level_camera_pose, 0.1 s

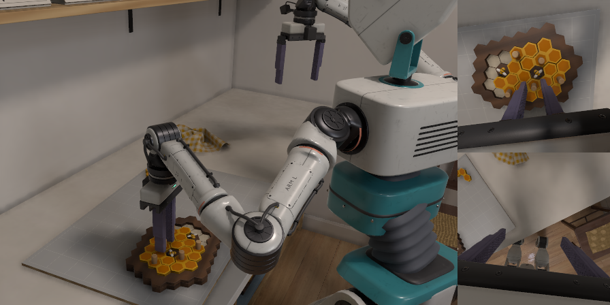R 231 322 1294, 0 100 0, 87 0 48, 128. L -116 601 807, 0 100 0, -33 0 -94, 32. Base. Camera 650, 2 41 91, 100 -5 0
R558580574500600500587500548128 L471650452500600500467500406032 B500500500

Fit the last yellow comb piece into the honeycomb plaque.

L471649452500600500467501406032
